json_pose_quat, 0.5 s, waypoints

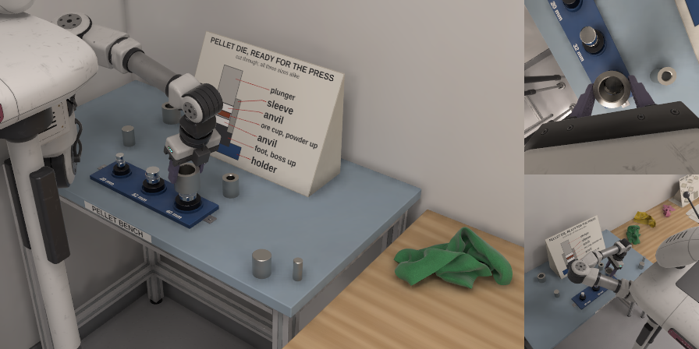R 553 -57 101, 11 37 -92, 97 -25 1, 58. Base. Camera -449 -1058 992, 66 52 -54, 62 -79 0
{"arm": {"position": [0.553, -0.057, 0.101], "rotation": [0.114, -0.776, -0.600, -0.158], "gripper": 0.058}, "base": [0.000, 0.000, 0.000]}

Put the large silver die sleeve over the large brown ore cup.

{"arm": {"position": [0.553, -0.057, 0.077], "gripper": 0.049}}
